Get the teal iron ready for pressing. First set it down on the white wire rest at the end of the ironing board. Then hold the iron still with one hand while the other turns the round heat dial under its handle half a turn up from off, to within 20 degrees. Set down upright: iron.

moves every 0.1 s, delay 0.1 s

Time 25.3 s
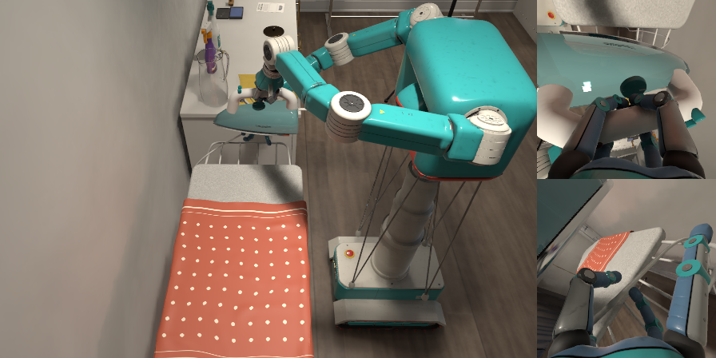C548 R481752522453524415512597521028t500478621i593500611m500519620r406500611e567710594 L498704515479594526430504429005t500514620i505500620m500496620r493500620e549660440

Rt500504502i503500497m500501503 Lm501529475r527491479
Rt500509501m500498501 Lm501529475r527491479
Rt500505500m500496500 Lm501529475r527491479
Rt500504500m500495500 Lm501529475r527491479
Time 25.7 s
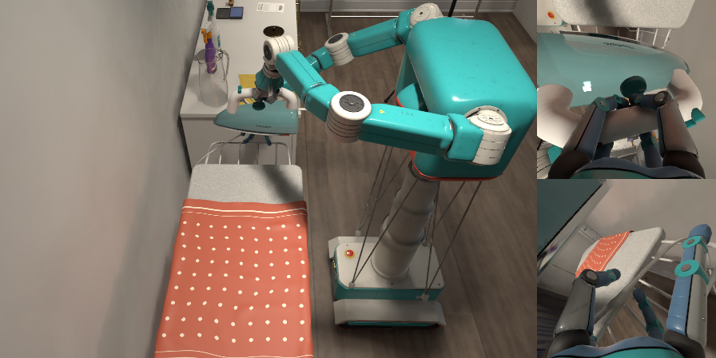C548 R481752522453524415512597521027t500481623i593500611m500522623r406500611e567710594 L498704515479594526430504429005t500514620i505500620m500496620r493500620e549660440

Rm500495500 Lm501529475r527491479
Rt500501500m500499500 Lm501529475r527491479
Rt500506497i502500498m500492496r498500498 Lm501529475r527491479
Rt500501500i503500497m500499500r497500498 Lm501529475r527490479
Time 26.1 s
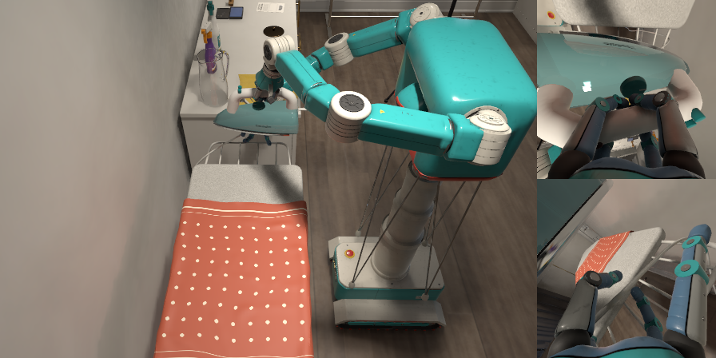C548 R481752522453524415512597521021t500483623i593500611m500518623r406500611e567710594 L498704515479594526430504429005t500514620i505500620m500496620r493500620e549660440

Rt500507497i502500498m500489496r498500498 Lt500484491m501529476r527490480
Rt500501501i504500496m500500502r497500497 Lm501529476r527490479
Rt500503501m500498501 Lm501529476r527490479
Ri504500496m500499502r499500499 Lm501529476r527490479
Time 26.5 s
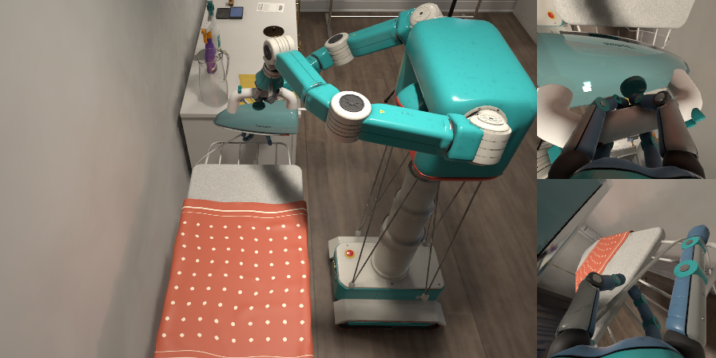C548 R481752522453524415512597521011t500488622i592500612m500512622r404500609e567710594 L498704515479594526430504429005t500514620i505500620m500496620r493500620e549660440

Rt500504501m500497501 Lm501529476r527490479
Rt500505500m500496500 Lm501529477r527490479
Rt500505500m500495500 Lm501529477r527490479
Rt500505500m500495500 Lm501529477r527490479
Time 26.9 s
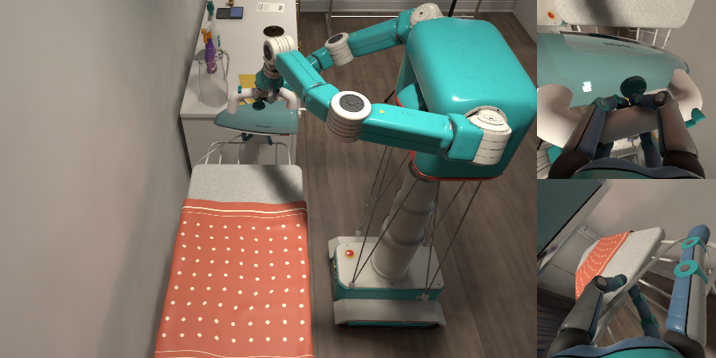C548 R481752522453524415512597521004t500493623i592500612m500510623r404500608e567710594 L498704515479594526430504429005t500514620i505500620m500496620r493500620e549660440

Rt500504500m500495500 Lm501529477r527490479
Rt500505497m500492496 Lm501529477r527490479
Rt500517489i502500498m500476483r504500503 Lm501529477r527490479
Rt500526479i499500501m500465467r505500504 Lm501529477r527490479
R502498506t500528475i497500503m500463461r505500504 Lm501529477r527490479
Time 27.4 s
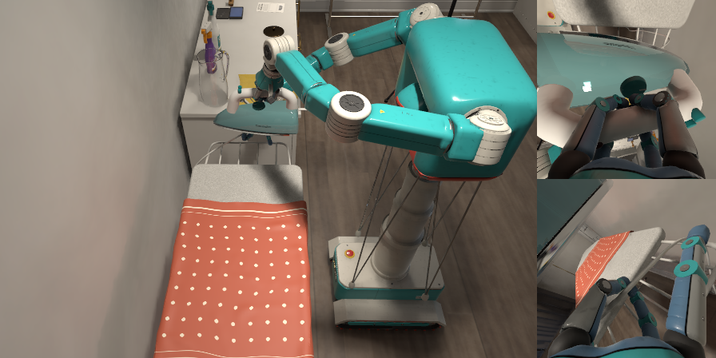C548 R481752522453524415512597521000t500497623i592500612m500505623r405500609e567710594 L498704515479594526430504429005t500514620i505500620m500496620r493500620e549660440

R501498516t500527476i496500503r505500504 Lm501529477r527490479
R500499525i496500503m500463462r505500504 Lm501529477r527490479
R500499530t500526477i496500503r506500504 Lm501529477r527490479
R501499533r506500504e503495512 L503499501m501529477r527490479
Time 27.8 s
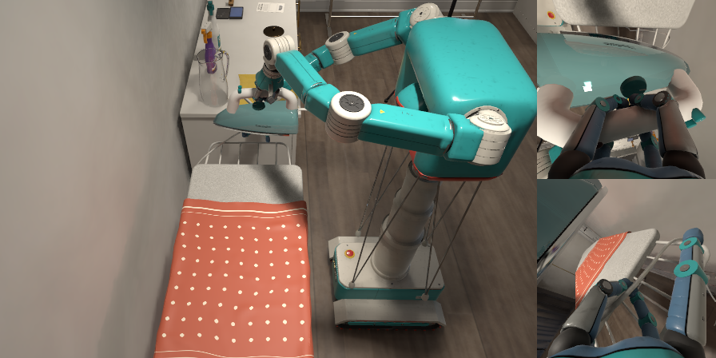C548 R481752529453524415512597521000t500499622i588500616m500505623r411500614e569709597 L498704515478594526430504429005t500514620i505500620m500496620r493500620e549660440

R501499534r506500504 L503509503m501529477r527490479
R500499534r506500503 L503520506r527491479
R500499533r506500503 L502526507r527491479
R500499533r506500503 L502530508r527491479
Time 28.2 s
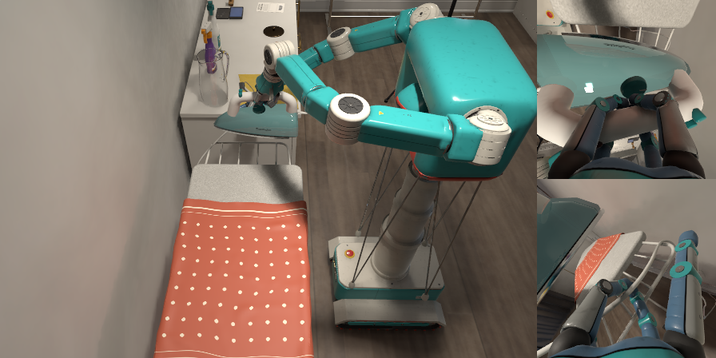C548 R480753544453524415512597521000t500499622i585500617m500505623r419500619e570708601 L498712517478594526430504428005t500514620i505500620m500496620r493500620e550665442

R500499533r505500502 L502531508r527491479
R500499530r504500502 L502529507m501529476r527491478
R501498524 L502526504m501529476r527491478
R501498516 L502522502m501529476r527491478
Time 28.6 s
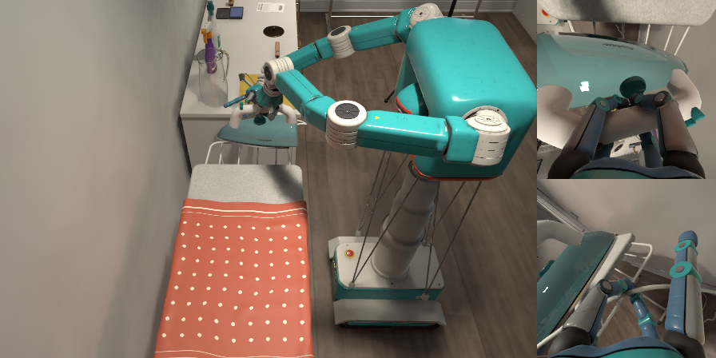C548 R479753556453524415512597521000t500499622i585500618m500505623r424500621e570707602 L498725520479594526430504429005t500514620i505500620m500496620r493500620e550671445

R501497507 L502518500m501529476r527491479
L502510499m501529476r527491479
L502502499m501529476r527491479
Li465500452m501529476r527491479
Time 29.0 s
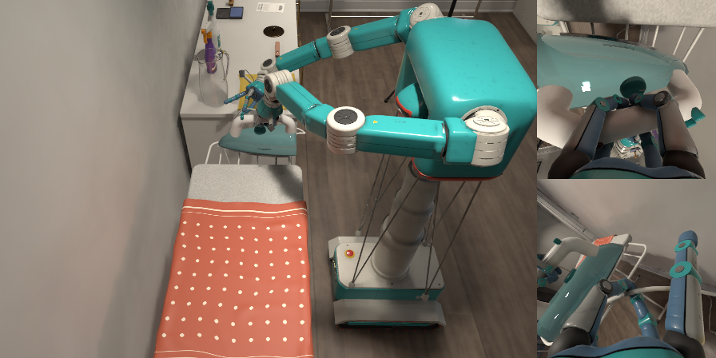C548 R479753560453524415512597521000t500499622i585500618m500505623r425500622e569707601 L498736520479594526430504429005t500514620i505500620m500496620r493500620e551677447

Lm501529476r527491479
L502494500m501529476r527491479
Lr527491479
Lr527491479
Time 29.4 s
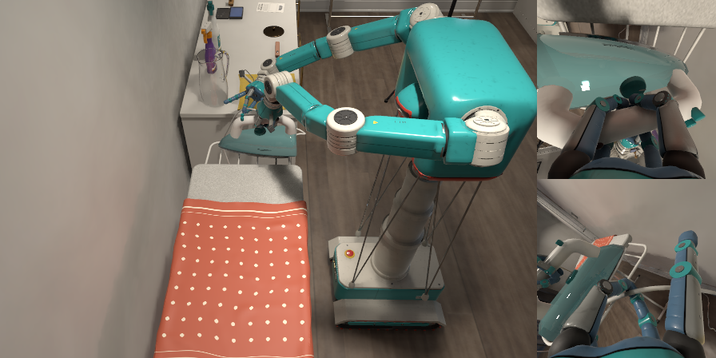C548 R479753560453524415512597521000t500499622i585500618m500505623r425500622e569707601 L498736521479594526430504429005t500514620i505500620m500496620r493500620e551677447

Lr527491479
Lr527491479
Lr527491479
Lr527491479
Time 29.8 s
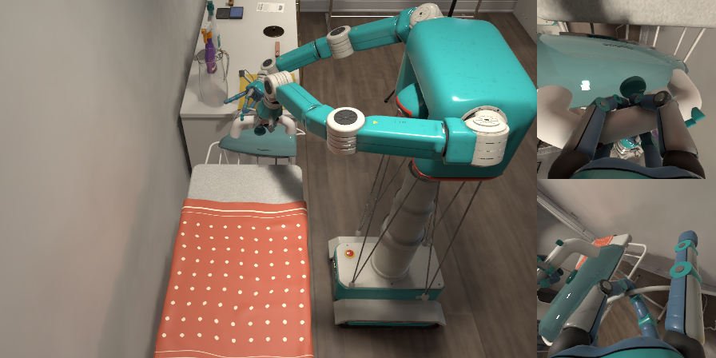C548 R479753560453524415512597521000t500499622i585500618m500505623r425500622e569707601 L498736521479594526430504429005t500514620i505500620m500496620r493500620e551677447

Lr527491479
Lr527491479
Lr527491479
Lr527491479
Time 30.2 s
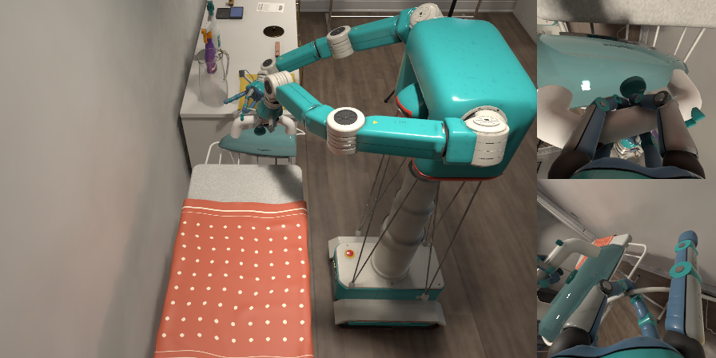C548 R479753560453524415512597521000t500499622i585500618m500505623r425500622e569707601 L498736521479594526430504429005t500514620i505500620m500496620r493500620e551677447

Lr527491479
Lr527491479
Lr527491479
Lr527491479
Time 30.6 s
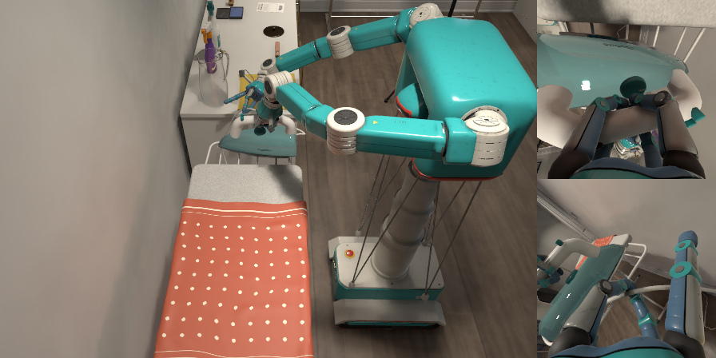C548 R479753560453524415512597521000t500499622i585500618m500505623r425500622e569707601 L498736521479594526430504429005t500514620i505500620m500496620r493500620e551677447

Lr527491479
Lr527491479
Lr527491479
Lr527491479
